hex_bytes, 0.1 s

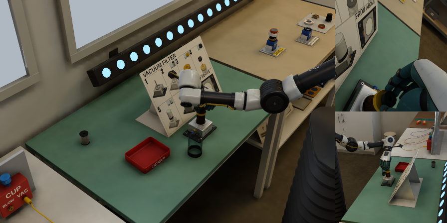R 136 1031 1327, 0 100 0, 68 0 74, 22, tips 15 29 124, 21 66 126, 4 66 126, -13 64 122, -27 65 110. Base. Camera 1161, 0 62 78, 100 0 0

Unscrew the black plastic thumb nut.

800800800800800800EDE80C8587F58017DE8037FA7EC7FE800800800800800800800800800
